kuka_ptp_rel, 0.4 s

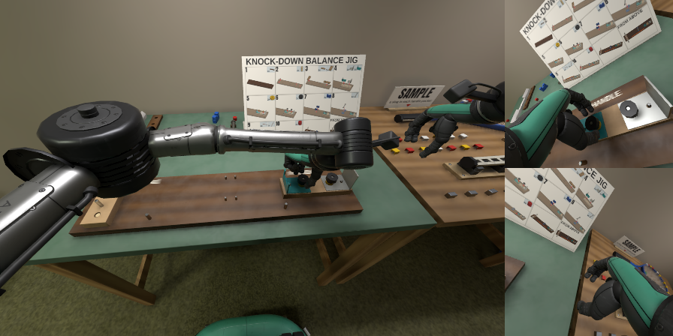R joints 90 97 -76 111 -105 63 -150, 474 -469 145, 0 0 -100, 98 -21 0, 46, tips 15 16 124, 24 78 126, 7 77 125, -10 40 66, -21 39 59. L joints 96 -8 -93 86 52 -95 103, 452 -176 71, 1 -1 -100, -98 -17 0, 36, tips 15 -21 124, 24 -72 125, 6 -72 125, -10 -40 66, -21 -39 59. Torso joints 231. Base. Head -5 38. Camera 147 -8 433, 69 -7 -72, -9 -100 1

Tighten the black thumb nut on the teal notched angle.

R: PTP_REL {A1 -0.01, A2 -0.07, A3 0.01, A4 -0.14, A5 0.04, A6 0.00, A7 -0.08}
R: GRIP(46.5)
L: PTP_REL {A1 -0.72, A2 -0.89, A3 0.54, A4 -1.20, A5 -0.33, A6 -1.64, A7 1.36}
L: GRIP(33.1)
L: SET_thumb({thumb_x 0.8, thumb_y -4.6, thumb_z -0.5})
